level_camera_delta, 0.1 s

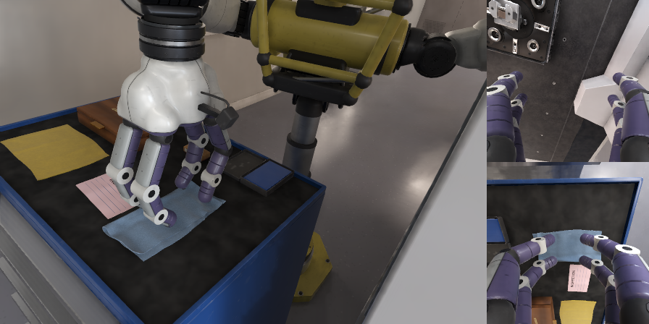R -79 358 439, 1 100 -1, -63 0 -78, 56, tips 29 -41 234, 29 40 235, -29 41 234, -29 -40 235. L 902 283 401, 0 100 0, -91 0 41, 202, tips 29 117 235, 29 -117 234, -29 -117 234, -29 117 234. Camera 417, 6 54 84, 99 -10 0

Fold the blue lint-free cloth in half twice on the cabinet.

R494500503501501500501t500500500i500500500m500500500r500500500 L500500500
